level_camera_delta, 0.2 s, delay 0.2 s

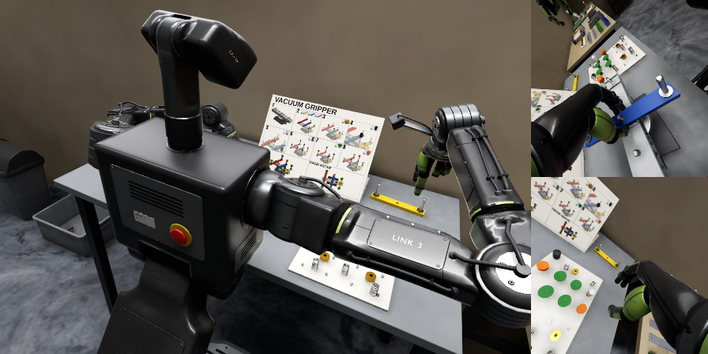R 394 410 661, 0 100 0, 45 0 89, 45, tips 15 17 124, 24 77 126, 6 77 126, -10 40 66, -22 39 59. L -38 557 841, 0 100 0, -90 0 44, 26, tips 14 -24 124, 23 -65 125, 6 -65 125, -10 -43 56, -22 -42 51. Base. Camera 660, 3 53 85, 100 -6 0

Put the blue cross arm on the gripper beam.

R532556575500503499501t500500500i500500500m500499500r500500500l500500499 L500498501500500500519t501506500i500489500m500486500r500503503l501503503 B500500500
